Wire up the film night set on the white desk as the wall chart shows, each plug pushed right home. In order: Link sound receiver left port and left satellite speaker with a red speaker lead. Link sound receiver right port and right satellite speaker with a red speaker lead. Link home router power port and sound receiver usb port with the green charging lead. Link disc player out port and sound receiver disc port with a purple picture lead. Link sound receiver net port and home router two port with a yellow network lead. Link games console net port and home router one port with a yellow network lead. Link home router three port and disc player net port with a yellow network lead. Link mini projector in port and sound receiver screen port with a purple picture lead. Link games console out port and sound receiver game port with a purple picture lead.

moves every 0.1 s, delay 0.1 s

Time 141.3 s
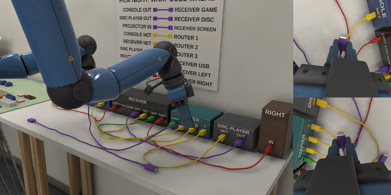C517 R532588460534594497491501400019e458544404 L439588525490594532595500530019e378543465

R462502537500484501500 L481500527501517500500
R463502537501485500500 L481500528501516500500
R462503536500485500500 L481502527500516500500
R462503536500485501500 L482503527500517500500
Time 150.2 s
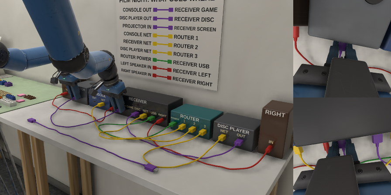C517 R473602532519594528580502440019e450531438 L417601575518595525581500442019e374538488

L503501505
L503501505500500500500
L504501505
L504502505500500500500
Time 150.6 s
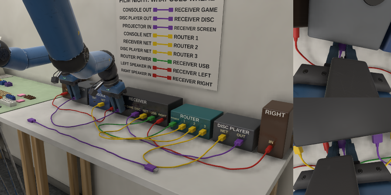C517 R473602532519594528580502440019e450531438 L417601575516596523581501442019e375537489

hold
R501502501500500500500 L501502500
hold
R501502500 L501502501500500500500
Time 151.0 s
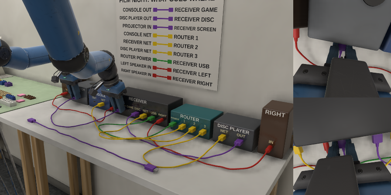C517 R473602532519594528580502440019e450531438 L417601575516596523581501442019e375537489

hold
hold
hold
R500501500501500499514 L501502501500500500515
R500501500501500499509 L501502501500500500509
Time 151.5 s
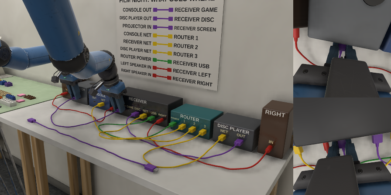C517 R473602532519594528580502440019e450531438 L417601575515596523581501442019e375537489

hold
hold
hold
hold
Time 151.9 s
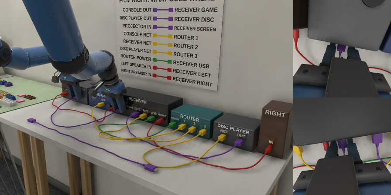C517 R474602532520594529580502440028e450531437 L418601575515596523581501442028e375537490

R500500499500501500500 L499500499500499500500
R499491495500504500500 L498492497500497500500
R498480489500509500504 L496484495500493500504
R501475477500514500500 L493478490501488499500
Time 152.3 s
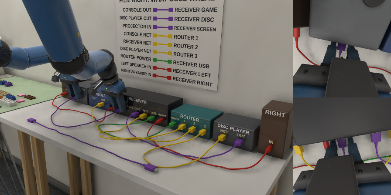C517 R473600532521594529578502438028e450532436 L417600575515596523582501443028e374537489

R506475465500518500500 L490475485501484499500
R512484456500520500500 L487482479500481500500
R516495451500521500500 L485491475501479500500
R517501448500521501500 L484498473501479500500
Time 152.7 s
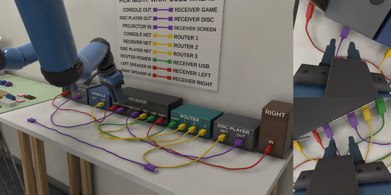C517 R476589517527593523560502420032e448538425 L413589568510596527593500464032e372541481

R517502447499521500500 L484501473501479500500
R517503448499521500500 L485502472501479500500
R517503449499521500500 L485502471500479500500
R517502449499521500500 L484502471500479500500
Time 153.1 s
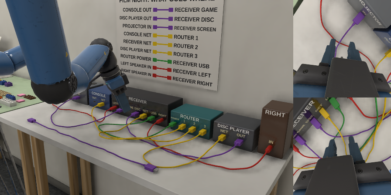C517 R483589495532594514532503405032e447544409 L406588556501595530600500496032e367544469

R516501450499521500500 L484502472501480500500
R515502450499521500500 L484502471501480500500
R515502450500521500500 L484502470501479500500
R515503449500521500500 L484501471501479501500
